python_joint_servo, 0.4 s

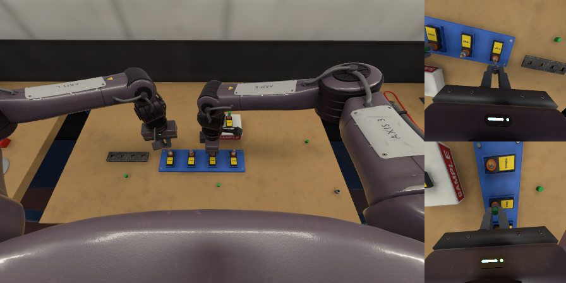R joints 82 10 -108 83 -70 -6 74, 450 1 79, 0 0 -100, -100 0 0, 13. L joints 83 43 -101 102 -75 -9 155, 452 180 117, 1 0 -100, -11 99 0, 13. Torso joints 868. Base. Head 0 60. Camera 124 2 703, 50 0 -86, 0 -100 0
right.servo_j([1.439, 0.167, -1.886, 1.453, -1.218, -0.097, 1.292])
right.gripper.move(0.013)
left.servo_j([1.444, 0.747, -1.759, 1.772, -1.316, -0.155, 2.697])
left.gripper.move(0.013)
torso.move(0.868)
base.move(0.000, 0.000, 0.000)
head.move(0.001, 1.039)

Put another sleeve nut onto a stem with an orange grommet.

right.servo_j([1.433, 0.163, -1.889, 1.443, -1.214, -0.097, 1.286])
right.gripper.move(0.031)
left.servo_j([1.411, 0.739, -1.772, 1.750, -1.283, -0.180, 2.680])
left.gripper.move(0.000)
head.move(0.003, 1.038)
